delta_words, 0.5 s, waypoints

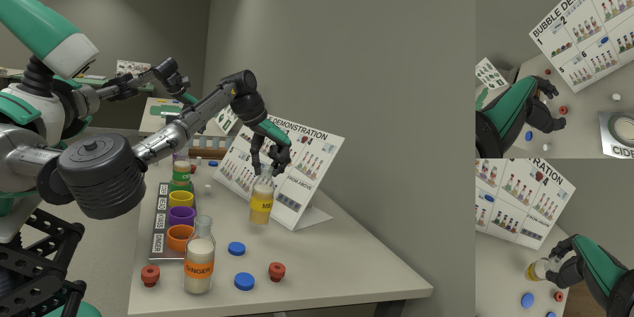R 100 240 701, 1 100 0, 94 -1 34, 25, tips 15 25 124, 24 65 126, 5 66 125, -10 43 56, -22 42 51. L -130 243 1043, 0 100 0, -78 0 -63, 51, tips 15 -14 124, 24 -79 126, 6 -80 125, -10 -41 65, -21 -40 59. Base. Camera 1231, 4 30 95, 99 -12 0

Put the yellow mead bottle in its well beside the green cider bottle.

R left 172 up 16 away 94 ccw 11 close 15t504537484i496479492m500481492r500500500l500500500 L left 1 tipaway 0 open 1t500500500i500499500r500500500l500500500 B500500500
